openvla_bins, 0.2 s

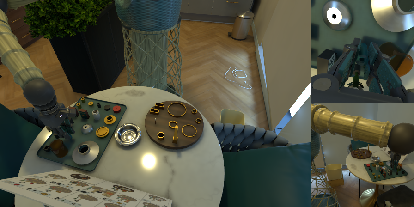R -377 123 761, 2 69 72, -27 70 -66, 17. Camera 1431, -3 -69 -72

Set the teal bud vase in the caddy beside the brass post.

141 115 114 128 126 126 24
